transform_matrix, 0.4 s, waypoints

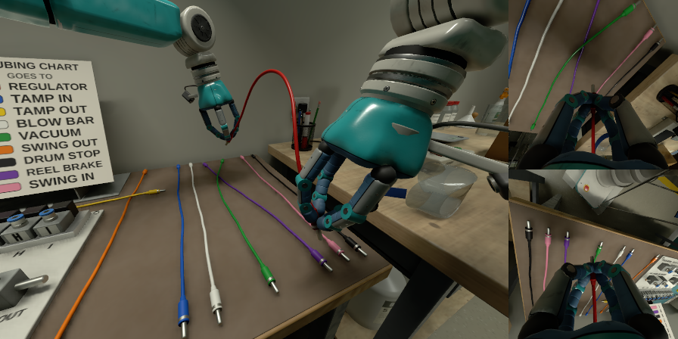R 324 -81 116, -1 31 -95, 5 95 31, 6, tips 0 -6 122, 6 0 123, 0 13 122, -14 0 122. L 610 72 142, 11 -23 -97, 97 25 5, 5, tips 0 4 122, 6 0 122, 0 -14 122, -13 0 122. Base. Head 0 25. Camera 169 0 249, 91 0 -43, 0 -100 0
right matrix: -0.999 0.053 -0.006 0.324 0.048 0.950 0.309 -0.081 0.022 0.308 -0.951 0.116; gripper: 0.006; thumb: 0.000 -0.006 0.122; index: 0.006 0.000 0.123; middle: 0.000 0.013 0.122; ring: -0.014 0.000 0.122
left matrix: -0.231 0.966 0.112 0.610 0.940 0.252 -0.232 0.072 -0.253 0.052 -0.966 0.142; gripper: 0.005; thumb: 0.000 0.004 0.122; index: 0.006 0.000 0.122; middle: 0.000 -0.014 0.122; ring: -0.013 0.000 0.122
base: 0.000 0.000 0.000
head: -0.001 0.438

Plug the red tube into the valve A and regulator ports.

right matrix: -0.992 -0.051 0.118 0.374 -0.007 0.939 0.344 -0.091 -0.129 0.340 -0.932 0.126; gripper: 0.000; thumb: 0.000 0.005 0.115; index: -0.011 0.000 0.111; middle: 0.000 -0.002 0.113; ring: 0.001 0.000 0.113
left matrix: -0.492 0.866 0.086 0.540 0.809 0.492 -0.322 0.092 -0.321 -0.089 -0.943 0.172; gripper: 0.000; thumb: 0.000 -0.008 0.114; index: -0.015 0.000 0.107; middle: 0.000 0.005 0.111; ring: 0.007 0.000 0.110
head: -0.004 0.439
